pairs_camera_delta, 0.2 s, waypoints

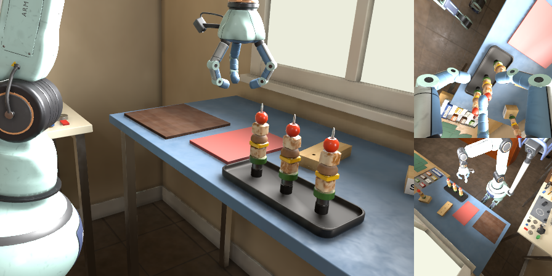R 63 -106 785, -4 94 34, 81 -17 56, 49, tips 0 -33 133, 28 16 133, -28 16 133. Base. Camera 405, 3 -94 -35

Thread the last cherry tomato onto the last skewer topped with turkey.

done
